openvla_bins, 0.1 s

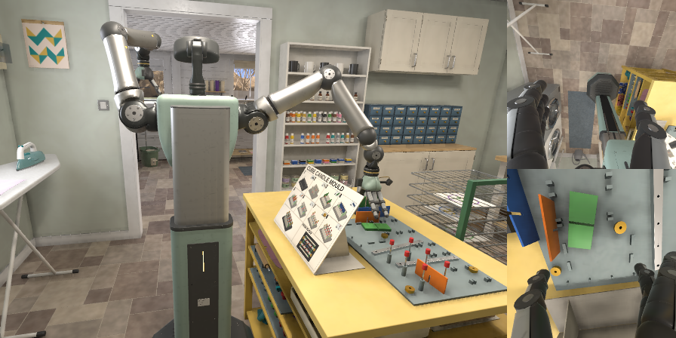R 474 166 1268, -4 97 23, 19 23 -95, 126, tips 0 -75 145, 23 102 130, 0 74 147, -23 102 130. L -559 -375 1566, -3 96 26, 97 -3 23, 126, tips 0 76 145, 23 -74 147, 0 -74 147, -23 -74 147. Base. Camera 1432, 3 -96 -26

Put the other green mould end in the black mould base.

134 130 132 124 97 122 255 128 128 128 128 128 128 128 128 128 128 128 128 128 128 128 128 128 128 255 128 128 128 128 128 128 128 128 128 128 128 128 128 128 128
